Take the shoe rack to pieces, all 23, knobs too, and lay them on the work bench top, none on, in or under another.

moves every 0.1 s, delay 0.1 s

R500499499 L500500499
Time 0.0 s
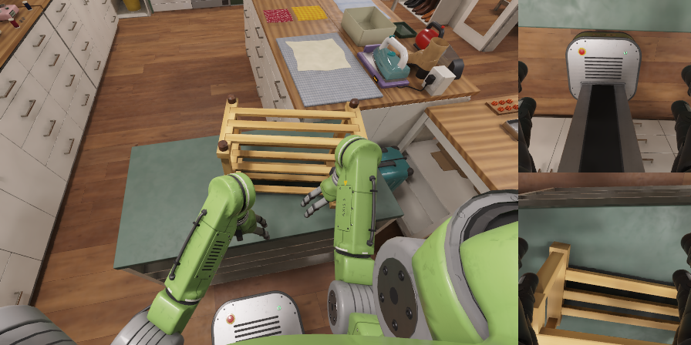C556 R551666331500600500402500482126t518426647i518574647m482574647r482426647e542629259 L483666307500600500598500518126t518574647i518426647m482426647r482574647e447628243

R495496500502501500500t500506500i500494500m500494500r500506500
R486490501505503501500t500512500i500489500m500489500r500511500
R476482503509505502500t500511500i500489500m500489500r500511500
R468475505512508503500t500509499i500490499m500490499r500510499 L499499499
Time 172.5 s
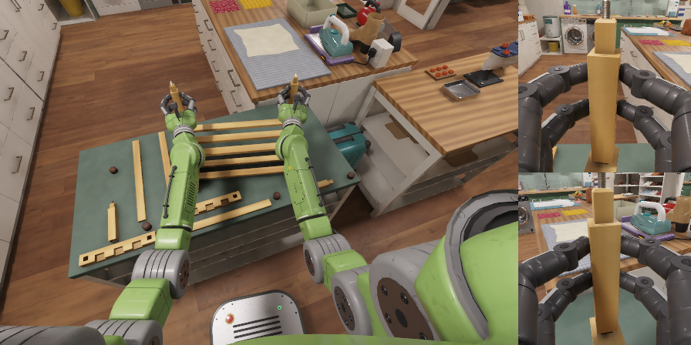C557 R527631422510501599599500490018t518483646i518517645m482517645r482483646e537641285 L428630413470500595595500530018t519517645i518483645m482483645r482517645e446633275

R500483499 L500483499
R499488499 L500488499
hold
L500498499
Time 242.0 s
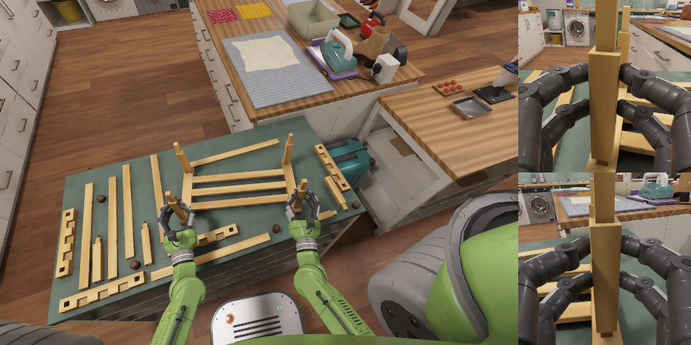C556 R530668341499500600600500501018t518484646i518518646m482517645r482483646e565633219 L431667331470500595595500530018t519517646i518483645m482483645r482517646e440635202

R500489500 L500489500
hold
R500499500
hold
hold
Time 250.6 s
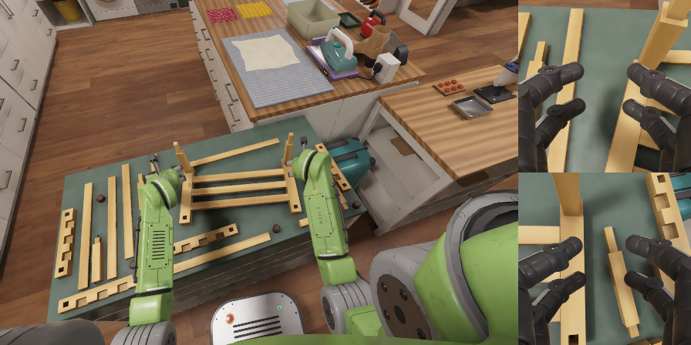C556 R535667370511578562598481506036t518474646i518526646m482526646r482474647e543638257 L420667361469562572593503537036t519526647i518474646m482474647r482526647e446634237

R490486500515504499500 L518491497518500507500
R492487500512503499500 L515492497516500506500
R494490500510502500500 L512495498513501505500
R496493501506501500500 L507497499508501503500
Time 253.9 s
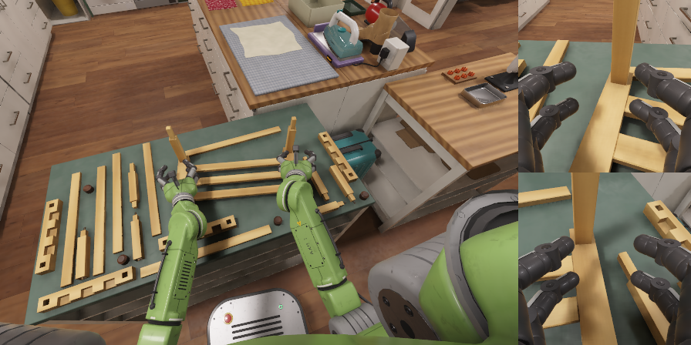C556 R529660373517545588598484489052t518466646i518534646m482534646r482466647e547642247 L428662363463525589593502538052t519534647i518466646m482466647r482534647e445640230

R495498505518501503500 L503492510510500503500
R494496507519501504500 L503491511510500503500
R493493508518501504500 L503489512510501503500
R492491510517501503500 L503488512510501503500
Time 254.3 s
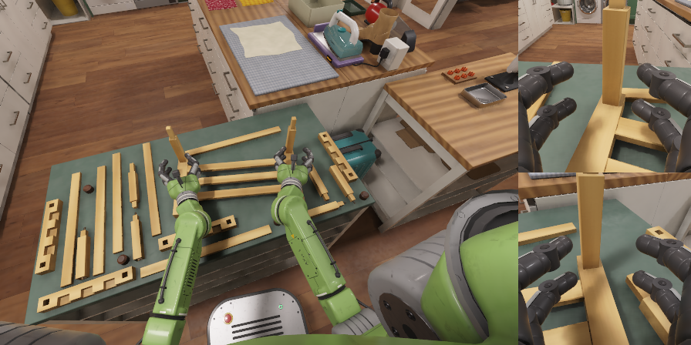C556 R526658377517518597598494484053t519465646i518535646m482534646r482465647e548644246 L430657368463508592593501538053t519535647i518465646m482465647r482534647e445644234

R493491511516501503500 L501490511508500503500
R495493510513501502500 L499494510505500502500
R498496509508500501500 L498497508
R501498509 L498498505501500500500
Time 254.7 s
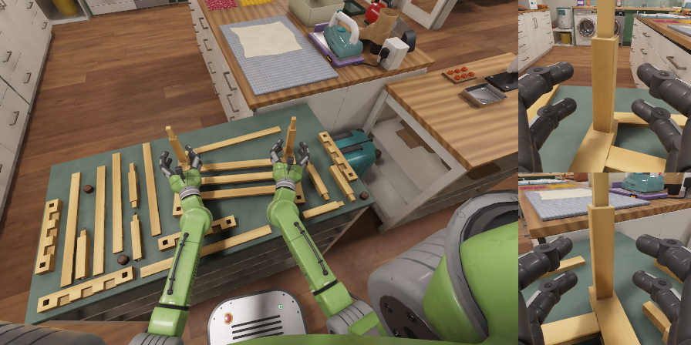C557 R523654381518501598598499482053t519465646i518535646m482534646r482465647e546647250 L430654372463500593593500537053t519535647i518465646m482465647r482534647e445645238

R502499505
hold
L500500499
hold
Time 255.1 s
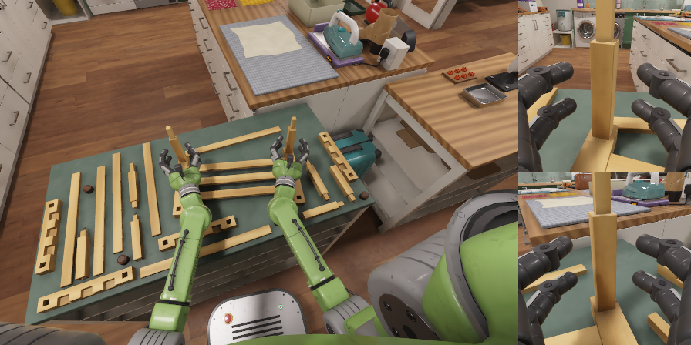C556 R524654383517500598598500483053t519465646i518535646m482534646r482465647e545647252 L429654373463500593593500537053t519535647i518465646m482465647r482534647e445645239

R500499501t500503500i500498500m500498500r500503500 L499499501t500497500i500503500m500503500r500497500
R501499507t500508500i500492500m500492500r500508500 L497499506t500491500i500508500m500508500r500492500
R503499512t500512500i500489500m500489500r500512500 L494499512t500487500i500512500m500512500r500488500
R503499515t500512500i500489500m500489500r500512500 L493499515t500487500i500512500m500512500r500488500
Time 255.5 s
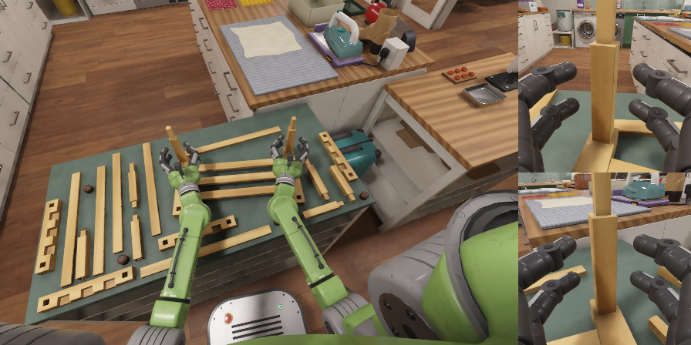C556 R525654387518500598598500482035t519475646i518527646m482526646r482474647e544647254 L427654377463500593593500537034t519524647i518474647m482474647r482526647e446645242

R503499515t500512500i500489500m500489500r500512500 L493499514t500487500i500512500m500512500r500488500
R502500509t500510500i500489500m500489500r500511500 L496500508t500494500i500511500m500511500r500489500
Rt500505500i500491500m500496500r500505500 L499499502t500499500i500502500m500505500r500495500
Rt500504498i500494498m500494498r500506498 Lt500493497i500508497m500508497r500494497
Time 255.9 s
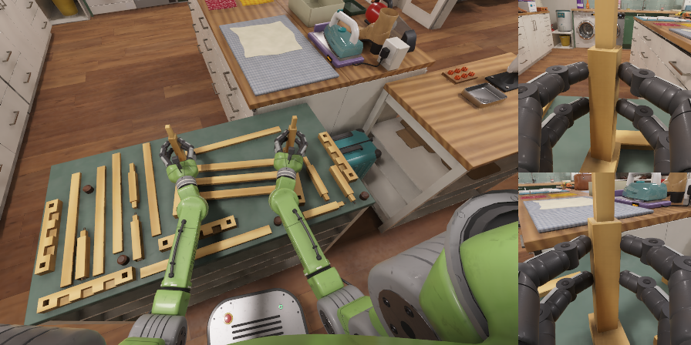C557 R525654390517500598598500483021t519483647i518520647m482520647r482482648e543647257 L426654380463500593593500537022t519518648i518480648m482481648r482519648e446645246

Rt500514494i500481492m500481492r500520491 Lt500483493i500521491m500521491r500480491
Rt500523489i500469484m500469485r500532483 Lt500475488i500533483m500532483r500468483
Rt500525488i500466482m500466482r500535481 Lt500474487i500536481m500535481r500466482
R501499499t500524488r500533482 L500499499500501500500m500535481
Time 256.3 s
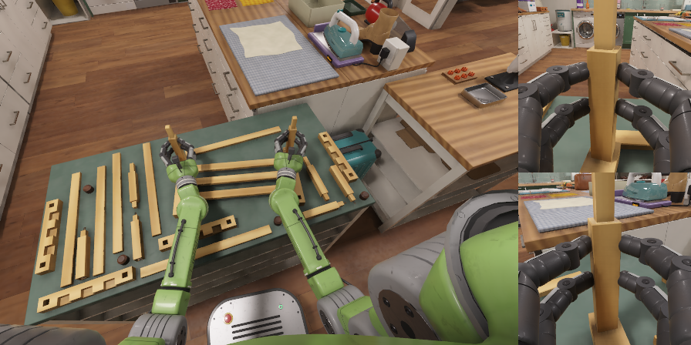C557 R525654390517500599599500483018t519484646i518519646m482518646r482484646e543647257 L426654380463500593593500537018t519516646i518481647m482482647r482516646e446645246

R501497499500496500500 L500497499500504500500
R501494499500493500500 L500494499500507500500
R501488498500494500500 L500488499500506500500
R501484498 L500484498
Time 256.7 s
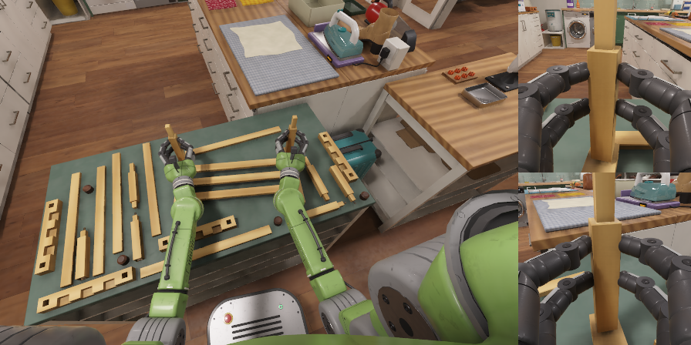C557 R525652390510500599599500490018t519484646i518518646m482518646r482484646e544647254 L426652380470500595595500530018t519516646i518481646m482482646r482516646e445644244

R500482499 L501482498
R500483499 L500483499
R500488499 L500489500
hold
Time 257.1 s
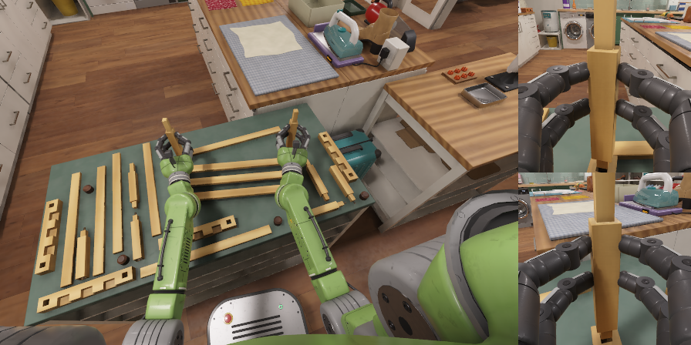C556 R525646390510500600600500490018t519484646i518518646m482518646r482484646e544645254 L426645381470500595595500530018t519516646i518481646m482482646r482516646e445642244

R500499499
hold
hold
R500498500498501500500 L500498498498499499500
R499497501494501499500 L499497498494499499500
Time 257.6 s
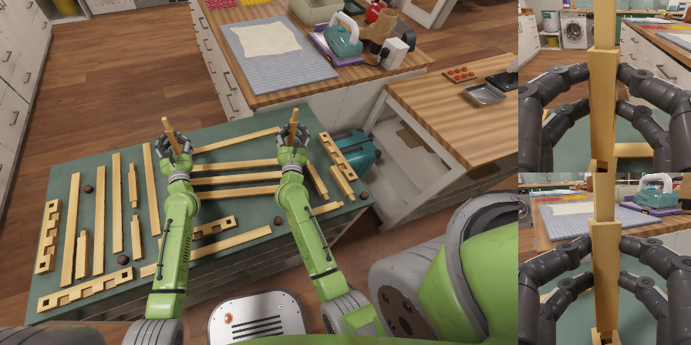C557 R525646390510501599600500490018t519484646i518518646m482518646r482484646e544645255 L426646381470500595595500530018t519516646i518481646m482482646r482516646e445641243

R498497502490500498500 L499495498490499498500
R497497502486500498500 L499494498486498497500
R497496503483500498500 L499494498484498496500
R498497504482499497500 L498495498483499496500
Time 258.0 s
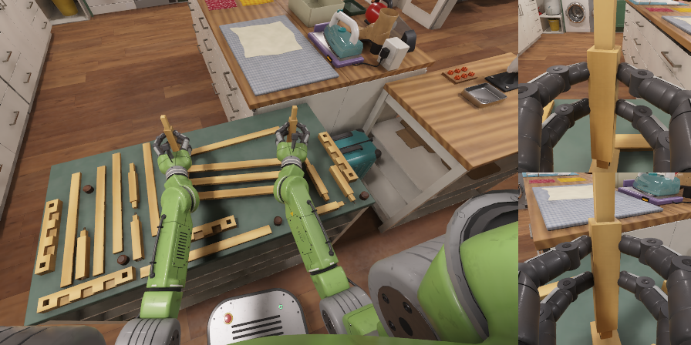C556 R524645392511520597599495490018t519484646i518518646m482518646r482484646e542641258 L425644380468520593595502532018t519516646i518481646m482482646r482516646e445631245

R500498504481499497500 L497496499482499495500
R502498504481499497500 L497497499481499495500
R504499505480498497500 L496498499481499494500
R505500505480497498500 L495499498482500494500
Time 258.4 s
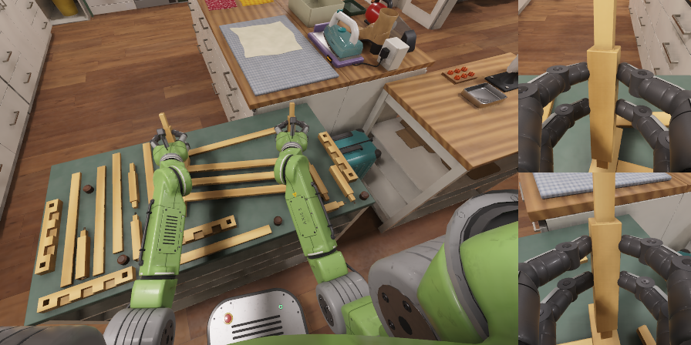C557 R525646393511542590599489493018t519484646i518518646m482518646r482484646e540636266 L424644380469543585594504533018t519516646i518481646m482482646r482516646e445622250

R506501505481497498500 L493501499482500493500e497489523
R508503505481497498500e495488531 L492503499482500493500e496492527
R510504505480497498500 L491505499482500492500e494493531
R511506505480496499500e498491520 L490508499482500492500e493490531
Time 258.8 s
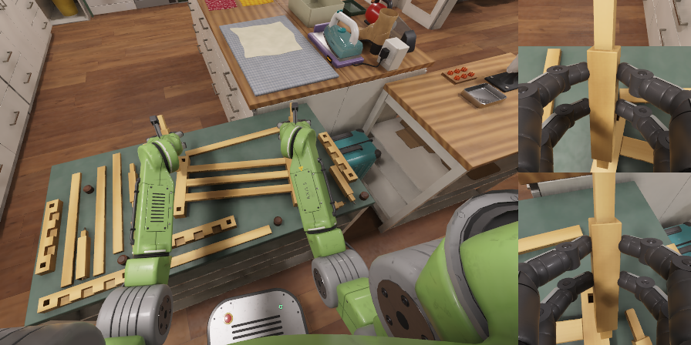C557 R528648395509566575599486501018t519484646i518518646m482518646r482484646e538630279 L421646379474566570595503532018t519516646i518481646m482482646r482516646e443618261

R512507506481496499500 L489510500482500492500
R513510506480496499500 L488513499482500492500
R514510506481496499500 L487516500482500492500
R516513505481495500500 L486518501483500493500
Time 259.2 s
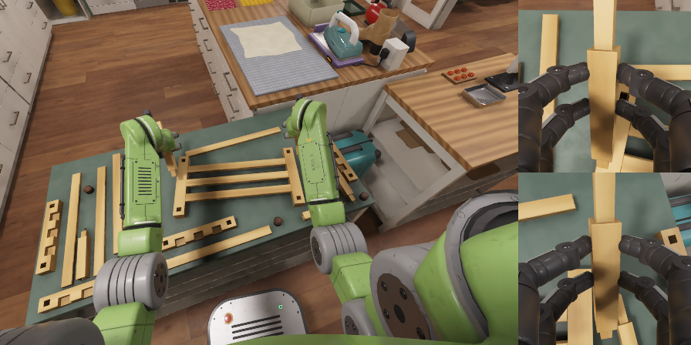C557 R533653397506584554598486511018t519484646i518518646m482518646r482484646e538624292 L417653379483585550595500531018t519516646i518481646m482482646r482516646e439612274

R517515505481495500500 L486520501483500493500
R518518505482495500500 L486522501482500493500
R518521505482495500500 L486523501482499494500
R517522505482494501500 L487523502482499495500
